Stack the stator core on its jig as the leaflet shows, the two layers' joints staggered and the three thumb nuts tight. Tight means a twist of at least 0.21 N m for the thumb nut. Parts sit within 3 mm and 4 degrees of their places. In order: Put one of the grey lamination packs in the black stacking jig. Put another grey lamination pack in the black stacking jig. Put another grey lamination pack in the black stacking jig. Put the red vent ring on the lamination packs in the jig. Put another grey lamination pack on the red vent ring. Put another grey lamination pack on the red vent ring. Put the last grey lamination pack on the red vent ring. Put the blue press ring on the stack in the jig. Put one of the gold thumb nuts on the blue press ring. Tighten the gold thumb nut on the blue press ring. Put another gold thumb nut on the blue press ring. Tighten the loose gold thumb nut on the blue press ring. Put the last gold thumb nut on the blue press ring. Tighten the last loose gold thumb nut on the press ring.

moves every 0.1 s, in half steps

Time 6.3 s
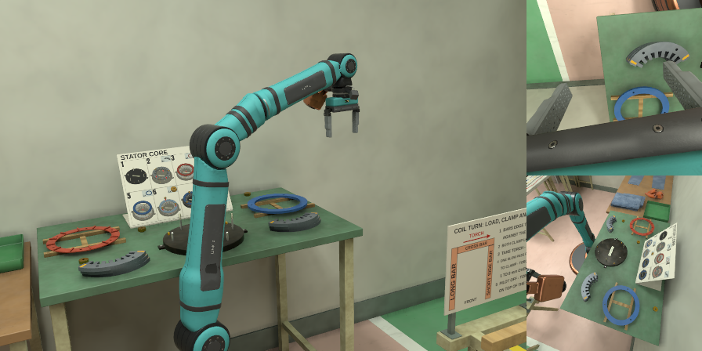C513 R566568690500600500415500447110

R499498496
B497498500
B491493500
B482487500
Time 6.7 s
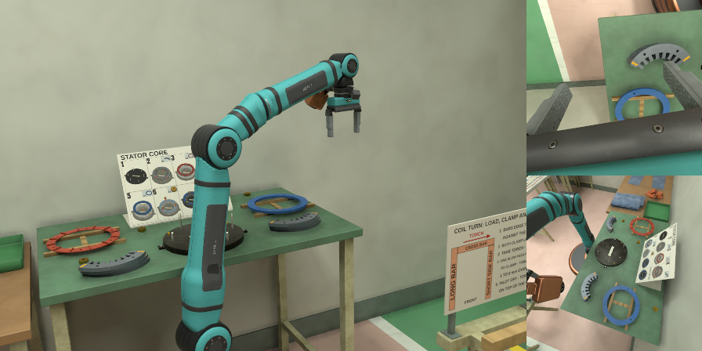C513 R569568689500600500415500447110

B473480500
B464474500
B457469500
B452466500
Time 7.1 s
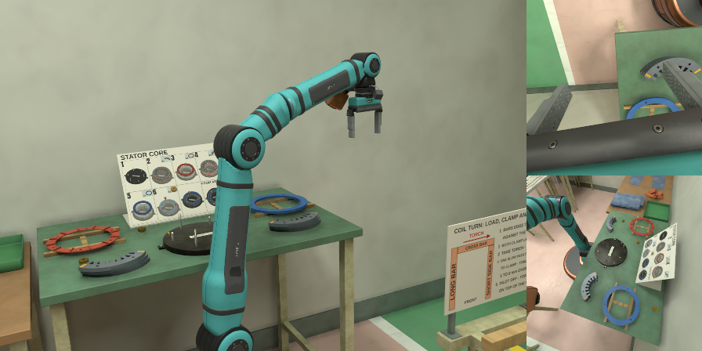C513 R588569681500600500415500447110

B448463500
B445461500
B445460500
B446461500
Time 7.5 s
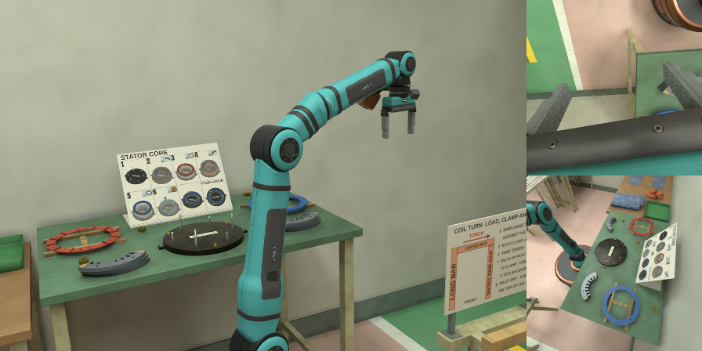C513 R614569671500600500415500447110

B448463500
B452466500
B458470500
B466475500
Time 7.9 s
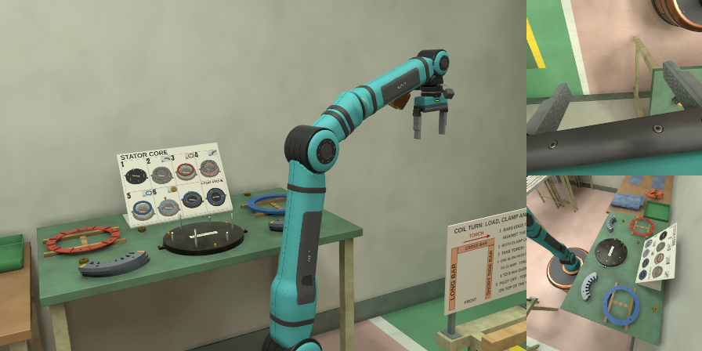C513 R636569661500600500415500447110

B474480500
B482487500
B491494500
hold
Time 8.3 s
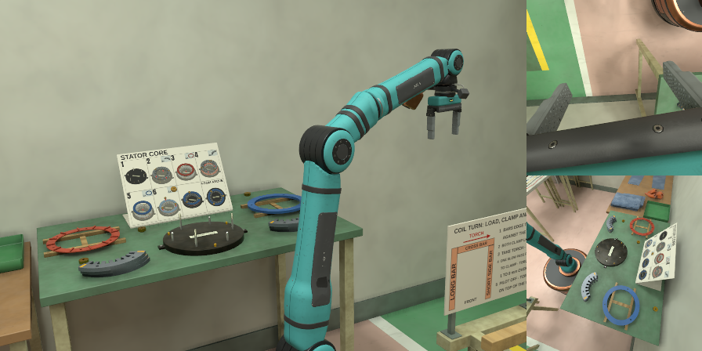C513 R643568658500600500415500447110

hold
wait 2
R501498497
hold
hold
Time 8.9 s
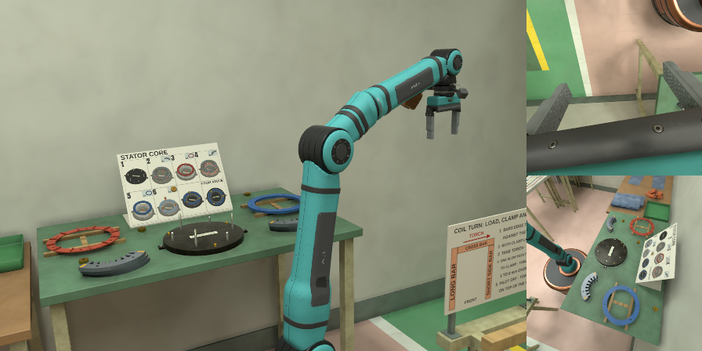C513 R643569659500600500415500447110

R487504500500504500460
R474512503500510500500
R444528510500522500500
R417544518500534500500
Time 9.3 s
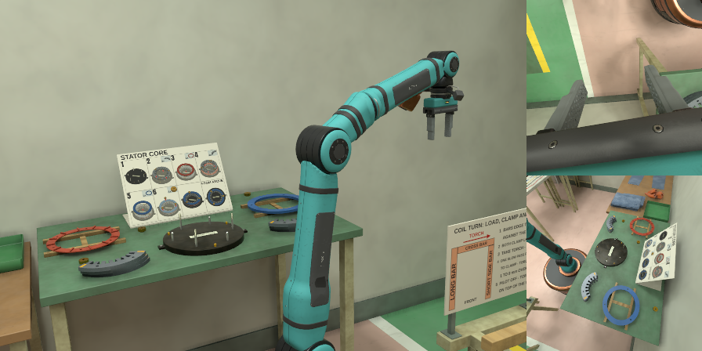C513 R639571660500600499413500451070

R390558524502546499500
R373570531502552499500
R363576532502556499500
R359578534502558499500
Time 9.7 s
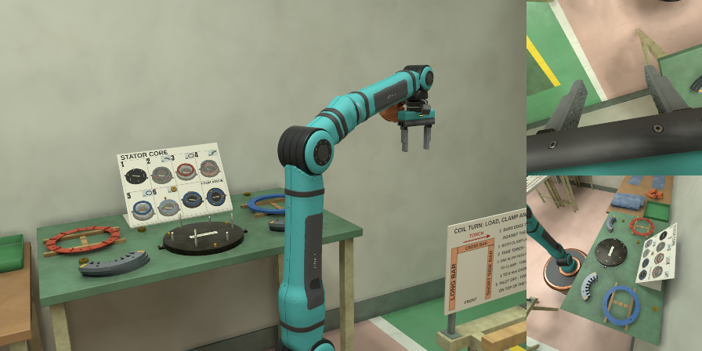C513 R620582665501600499403500477070

R357578534503558501500
R356578532503558501500
R357580534503558501500
R357580534503560501500
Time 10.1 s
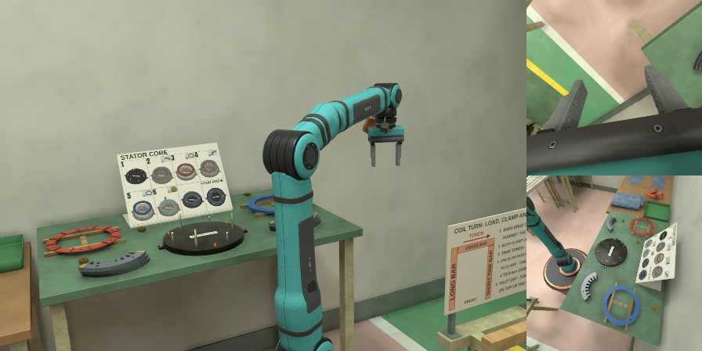C513 R597595671501600499401501510070

R357580534503560501500
R357578534501560502500
R357578534501558502500
R355578535503558501500
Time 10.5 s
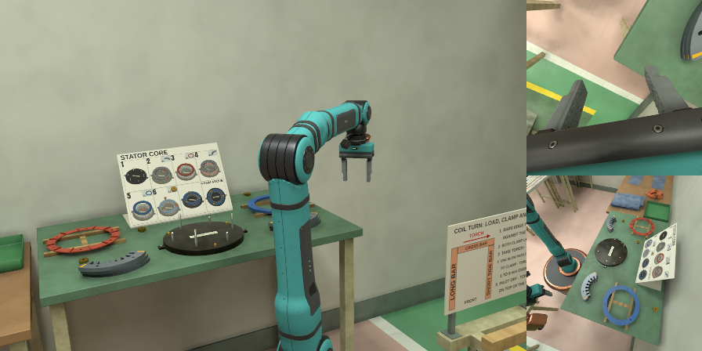C513 R573609677500600499410501543070

R355578535503558501500
R355578535503558501500
R358578536501558502500
R360578536501558502500
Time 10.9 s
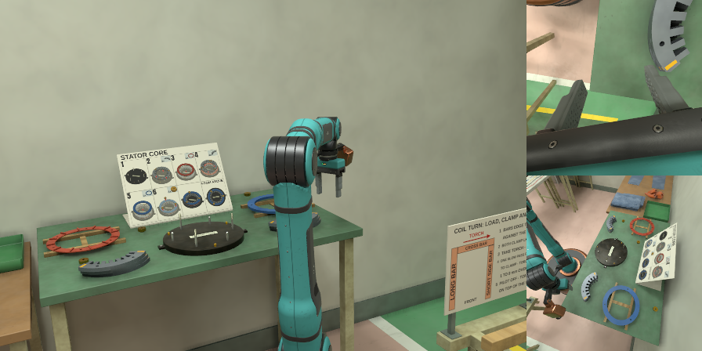C513 R550622683501600500429501571070

R367572533501554502500
R383564529501548502500
R410548521503538501500
R437532515503526501500
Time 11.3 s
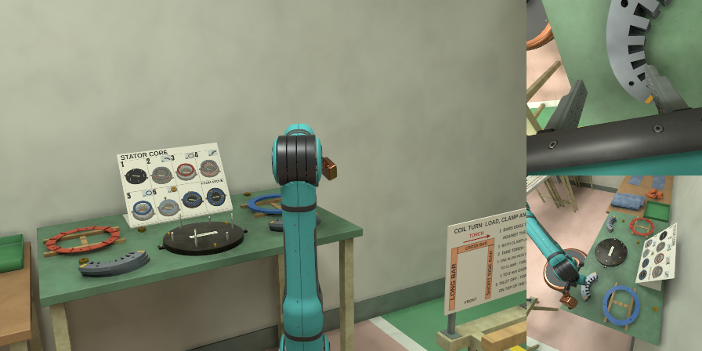C513 R532633688501600499450501586070

R465516509501514502500
R484506504
hold
hold
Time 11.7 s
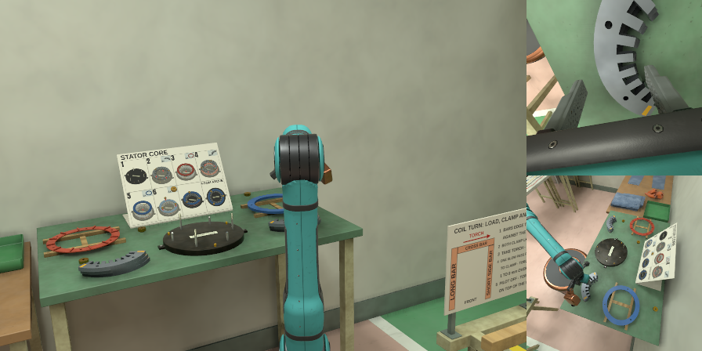C513 R526636689500600500457500591070

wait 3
R501496497
R500496496
hold
hold
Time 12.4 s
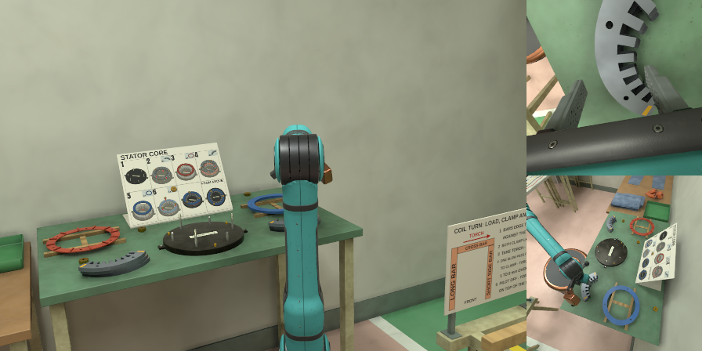C513 R526636689500600500457500590070

hold
R500508500
R500520500
R499540503
R498554501
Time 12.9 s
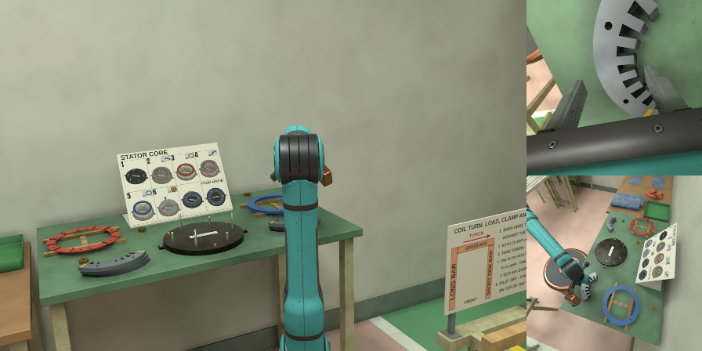C513 R526639690500600500457500590070

R498554501
R499542498
R499524498502500499500
R501510497
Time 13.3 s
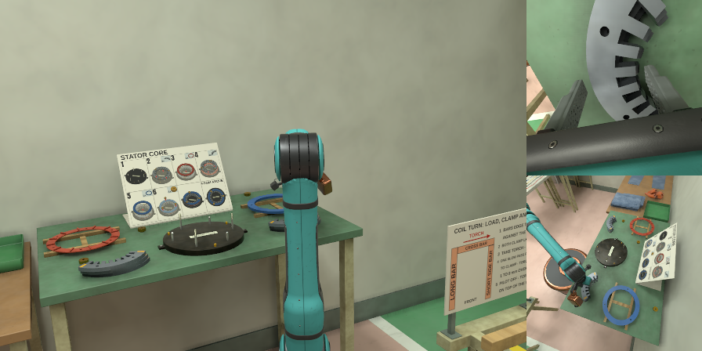C513 R526647690500600500457500590070

hold
hold
hold
R499498498500500500460
R499498498500500500460
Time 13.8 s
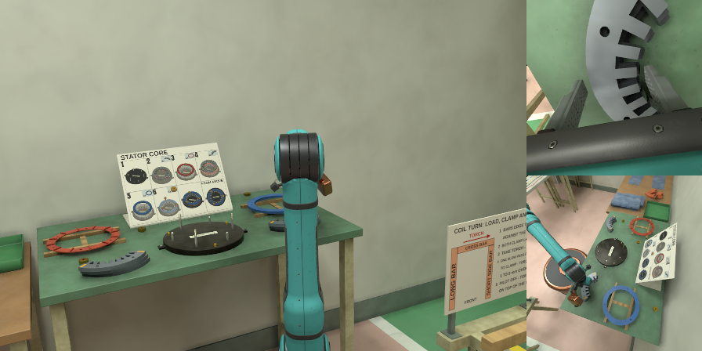C513 R526647690500600500457500590059

R499498498500500500460
R499498498500500500490
R499496498500500500490
R499486498500500500490
R499470496
R492440496500496500500
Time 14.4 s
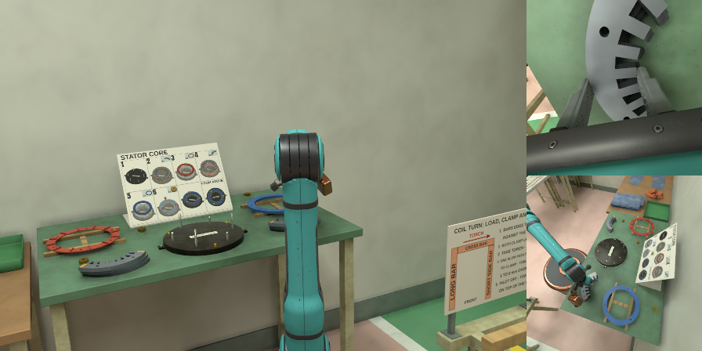C513 R526646690500600500457500590051

R480414493502490499500
R449404483502476499500
R417412473500460500500
R383442462500446500500
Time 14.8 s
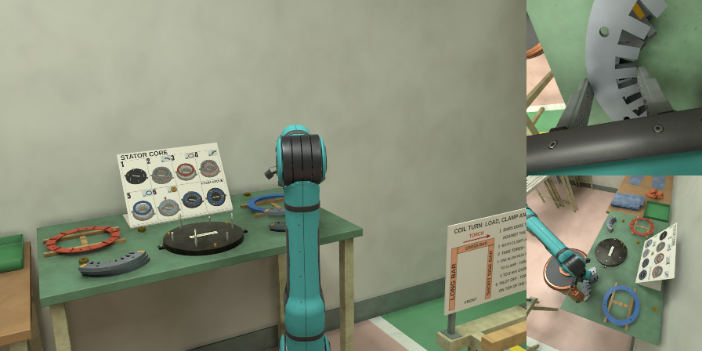C513 R519633688501600500447501585051

R364468457501436502500
R353488455501430502500
R350496454501428502500
R350500452501428502500
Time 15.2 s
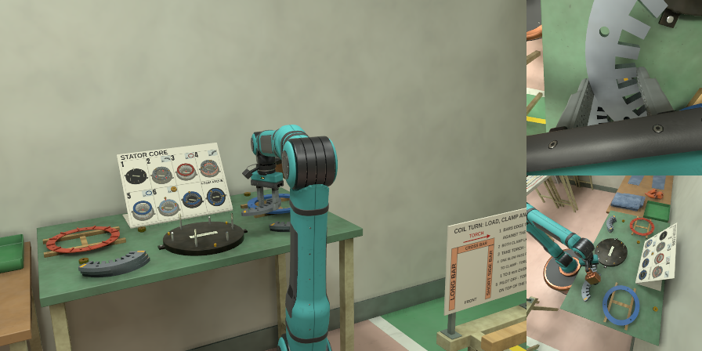C513 R496630681501600500419501559051

R352500453499430503500
R364498455499436503500
R382498463499444503500
R410498472500458504500
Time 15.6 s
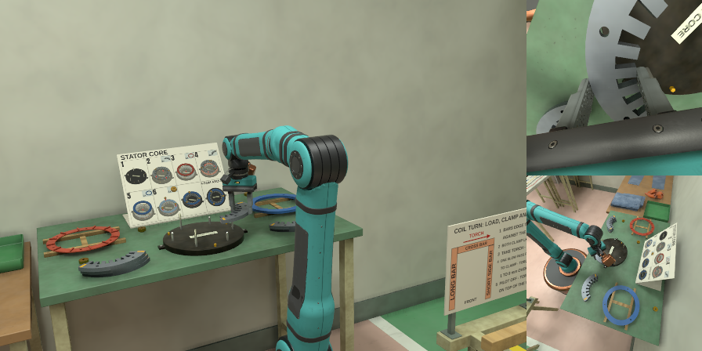C513 R473631674501600500403501525051

R439496480501472504500
R467496487501484502500
R485494493
hold
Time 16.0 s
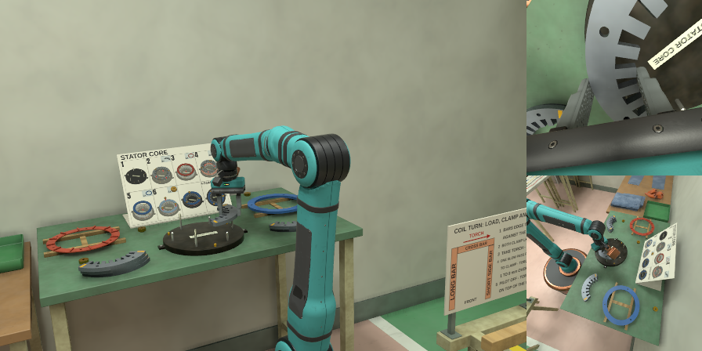C513 R465631672501600500401501512051

hold
hold
R502498499501500502500
R502500499
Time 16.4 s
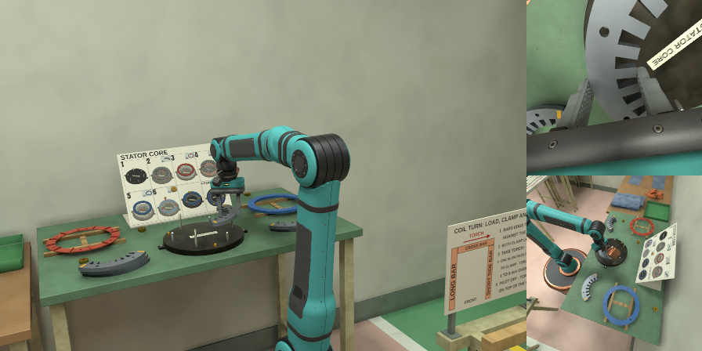C513 R465632672500600500401500512051

R502506499500500504500
R501508497500500504500
R501510497500500506500
R501508497500500506500
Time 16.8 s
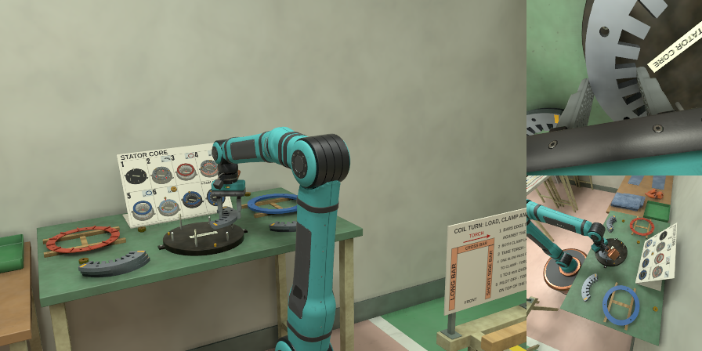C513 R465634672498600500401498512051

R501504497
hold
hold
hold
R501498497
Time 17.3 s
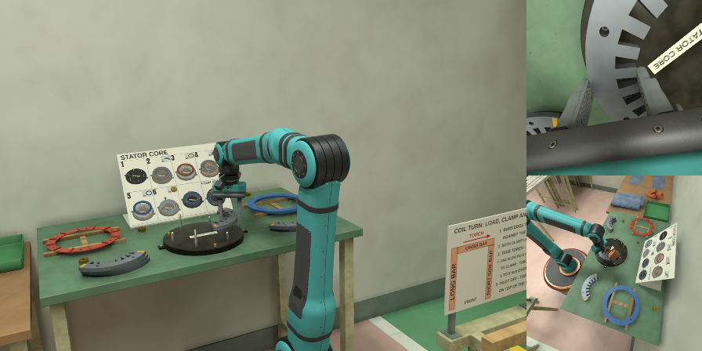C513 R465635672497600500401497512051

R501504497499500503500
R501508497
R502510499
R501508497
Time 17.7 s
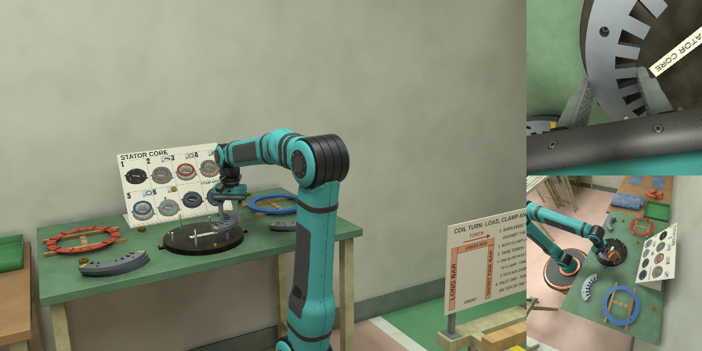C513 R466637672496600499401496512051

R501508497
R501510497502500499500
R499512498502500495500
R499518498
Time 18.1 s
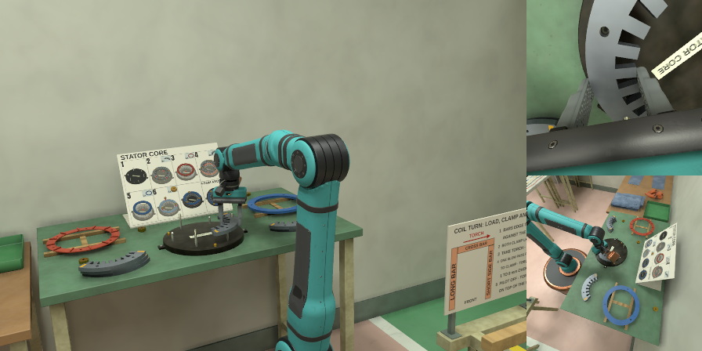C513 R465640672498600500401498512051

R499522498500500494500
R499528498
R499530498
R499524498
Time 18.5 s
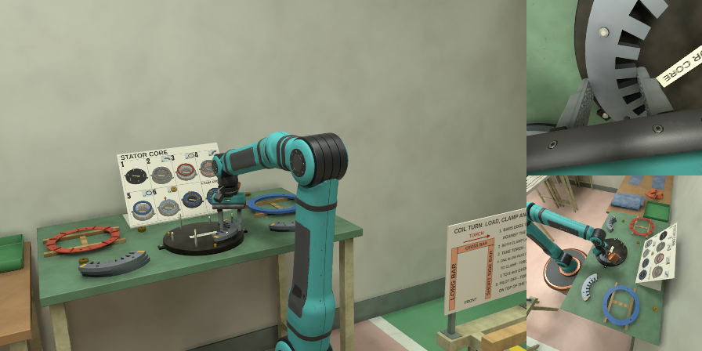C513 R465646672500600500401500512051

R501518497
hold
R499500498
hold
hold
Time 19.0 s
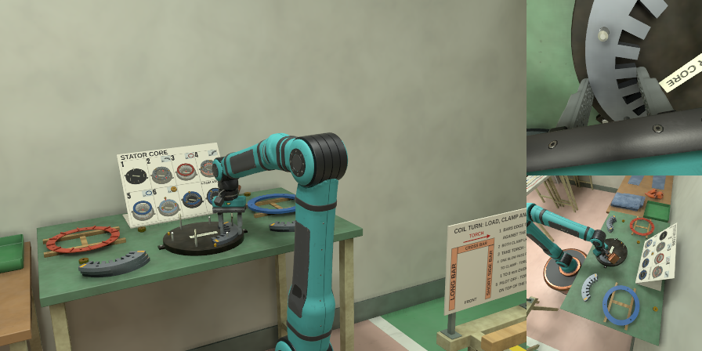C513 R465648672500600501401500512051

R499500498500500500518
hold
hold
hold
R502492499
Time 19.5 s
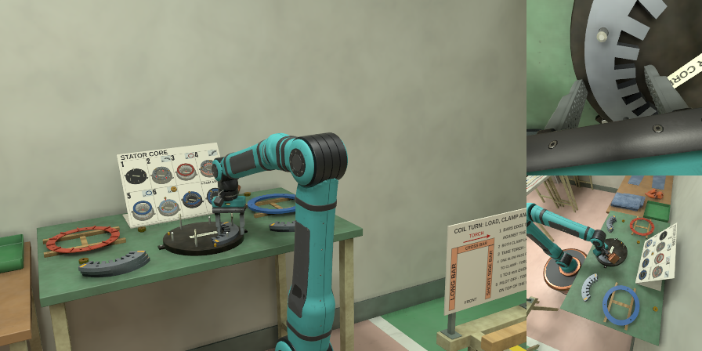C513 R465648672500600501401500512069

R502478499
R504454499
R504424499500502500500
R526408505500512500500
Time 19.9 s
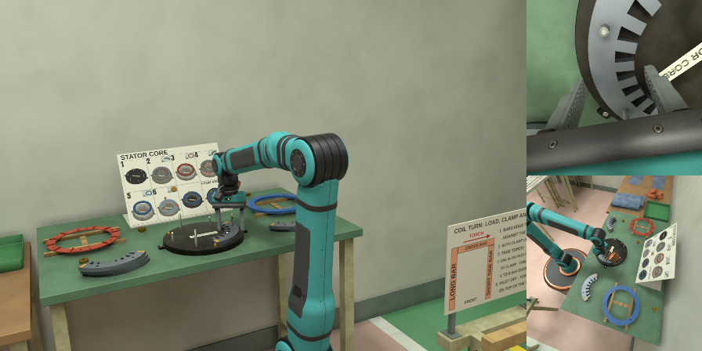C513 R466642672500600500401500512069

R560408518500530500500
R601432530498548501500
R630460539498564501500
R649482545500572500500
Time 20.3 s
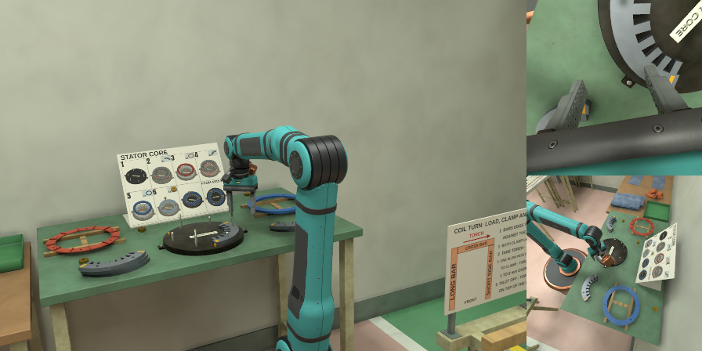C513 R479630676499600500406499534069

R659496547499578498500
R661508547501578497500
R659522547501578497500
R649534545501572497500
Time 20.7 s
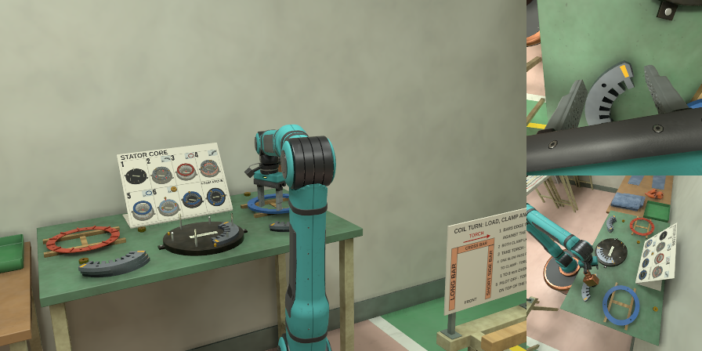C513 R504631684499600500430499571069

R634544539499564496500
R610544531499552496500
R579534522500538496500
R549522511501524497500
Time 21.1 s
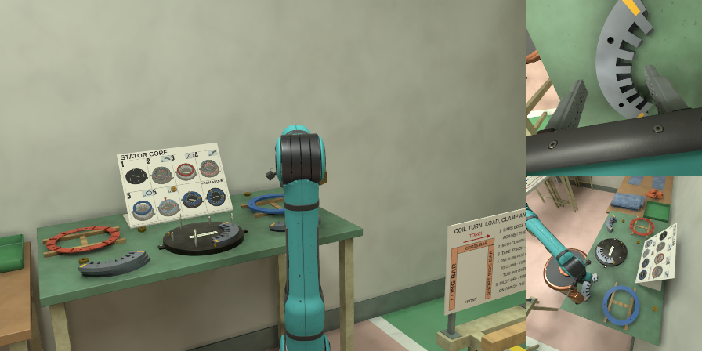C513 R523637690499600500456500590069

hold
R511504500
hold
hold
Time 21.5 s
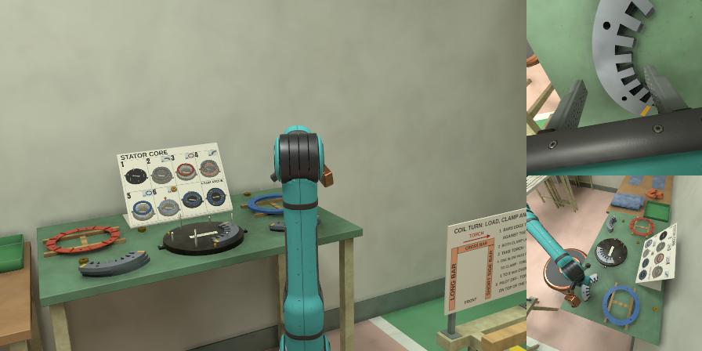C513 R526639691500600500461500592069

hold
R499508498
R499520498
R500540500
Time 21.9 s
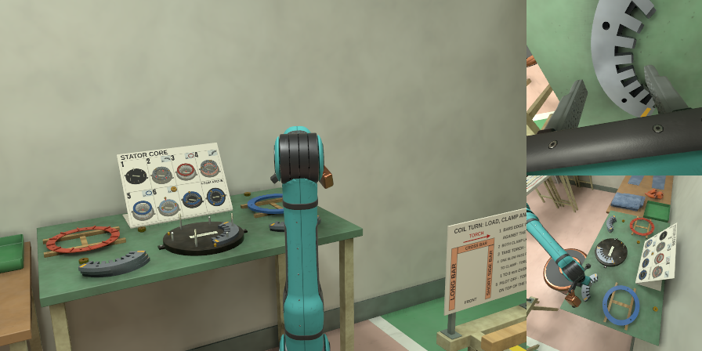C513 R526641691500600500461500592069

R502554499
R501554497
R501542497
R499524498
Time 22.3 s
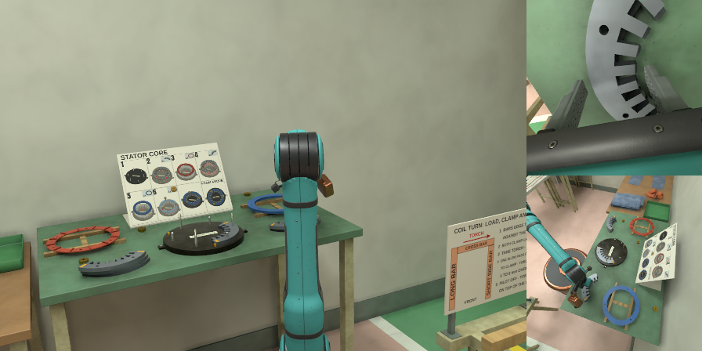C513 R526649691500600500461500592069

R499510498
hold
hold
hold
R499498498500500500460
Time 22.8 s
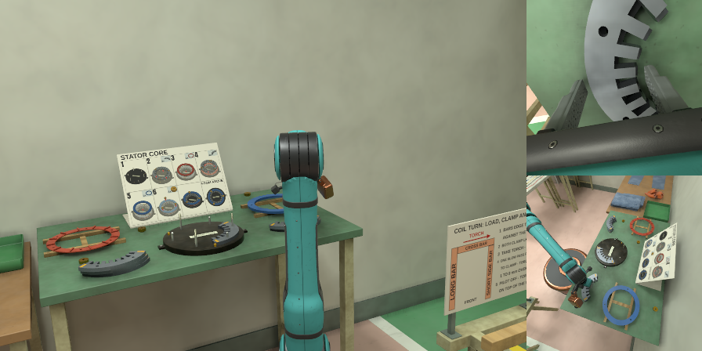C513 R526650691500600500461500592069

R499498498500500500460
R499498498500500500460
R499498498500500500490
R499492498500500500490
R499480498500500500490
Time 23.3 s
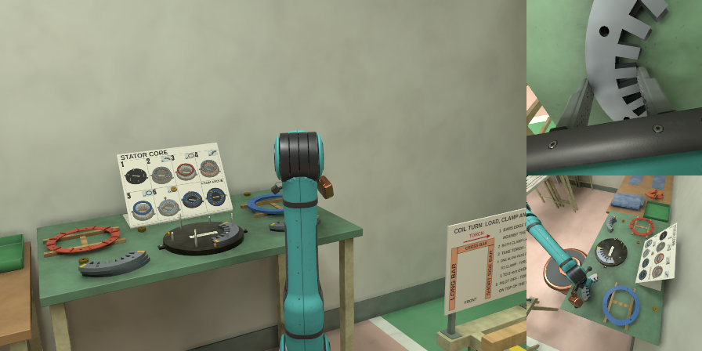C513 R526650691500600500461500592051

R499456498
R497424499500496500500
R482402498502482499500
R458388501502460499500
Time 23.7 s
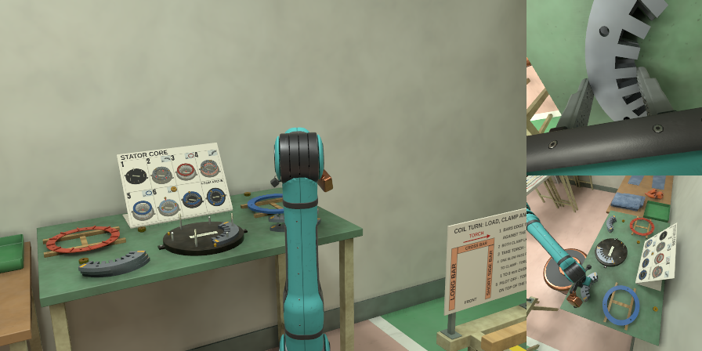C513 R526642691500600500458500591051

R429404503502434499500
R406434505501412502500
R389466505501398502500
R382486506501392502500
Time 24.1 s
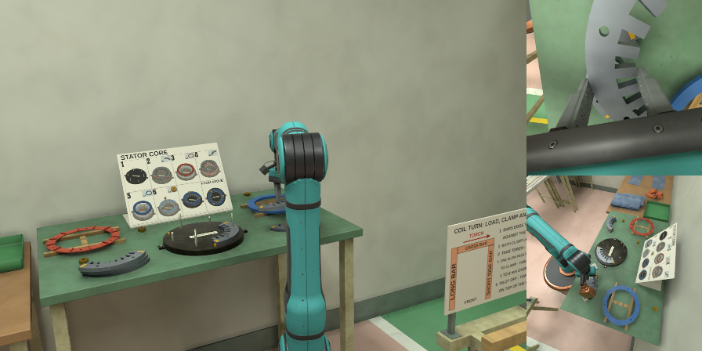C513 R512630692501600500423501564051

R380492504501388502500
R380496504501388502500
R378496505501388502500
R379498507499388503500
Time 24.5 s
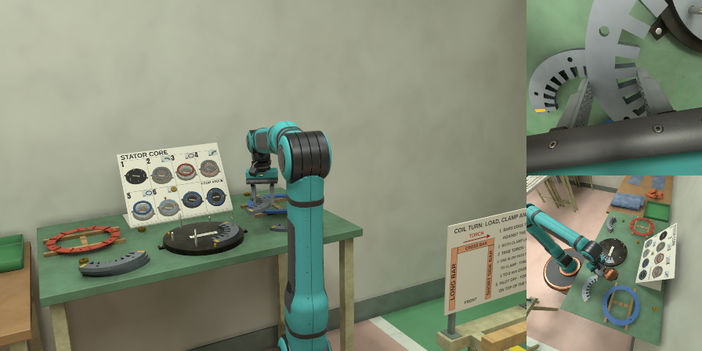C513 R493630694501600500400501505051

R379498507499388503500
R379496507499388503500
R379496507499388503500
R378496505499388503500
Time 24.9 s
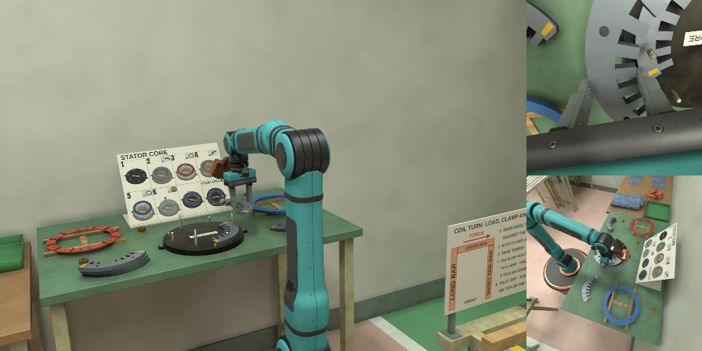C513 R473630695501600500418501443051

R381496506499388503500
R381498506499388503500
R381496506499388503500
R379498507499388503500
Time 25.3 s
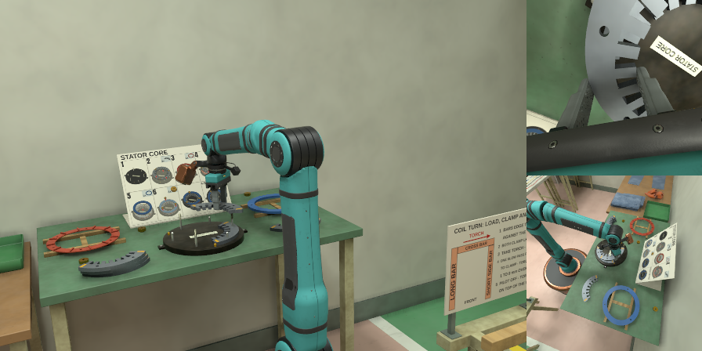C513 R453631696501600500469500405051

R384496505499394503500
R397498504499404503500
R418496503499422503500
R441496501498444501500
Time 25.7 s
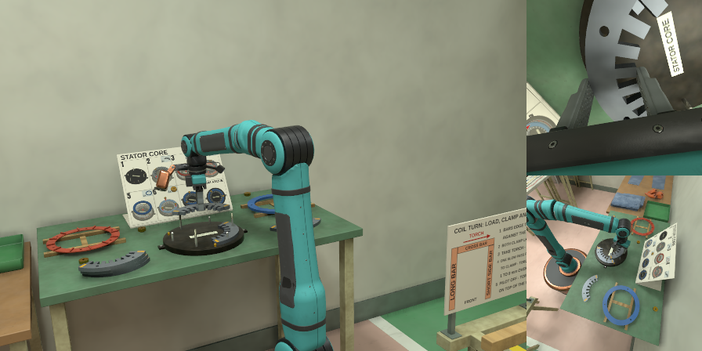C513 R436631697500600500525500403051

R464494501500466500500
hold
R494494500
hold
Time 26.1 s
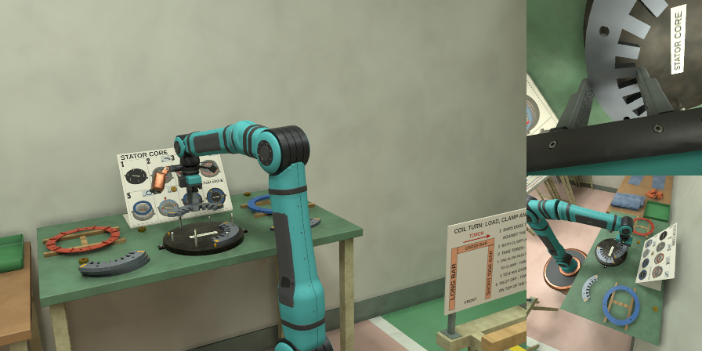C513 R431631698500600500539500408051

hold
R501496497498498501500
R501500497
R502504499497498499500
R502508499497500497500
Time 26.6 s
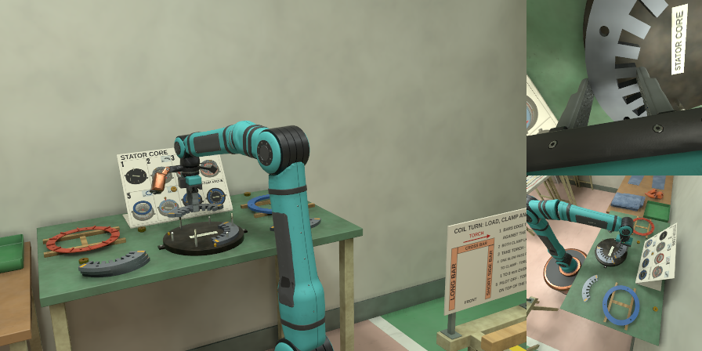C513 R431632698500600500540500408051

R502512499494500496500
R502516499494500496500
R502518499494500496500
R500520500
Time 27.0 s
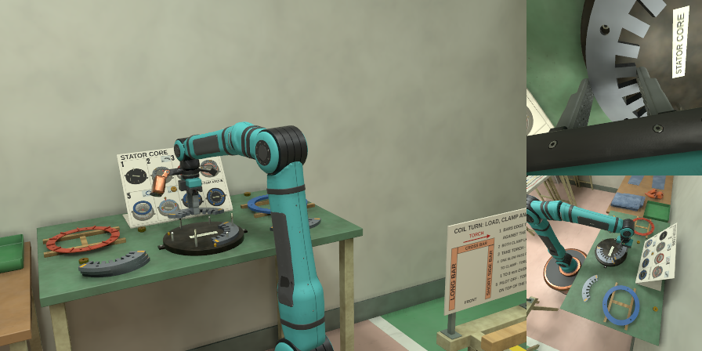C513 R431636698502600497540496408051

R500516500
R500512500
R500510500503502503500
R499510498506502504500
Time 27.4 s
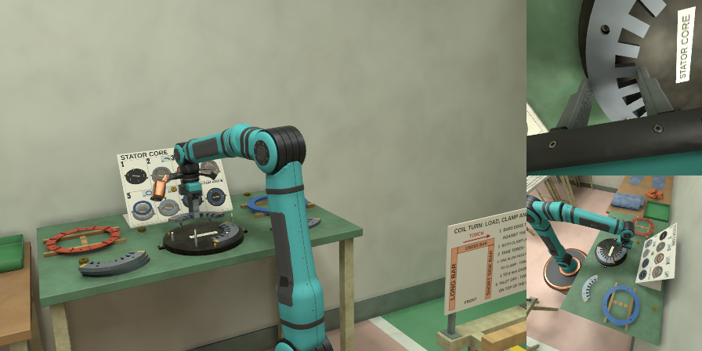C513 R431639698502600496540495408051

R501516497506502504500
R499524498505500502500
R499534498503500501500
R499546498
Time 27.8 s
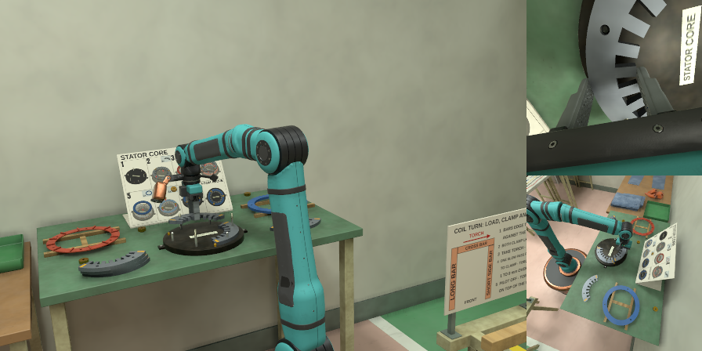C513 R431642698500600500540500408051

R499538498
R499518498
R499506498
hold
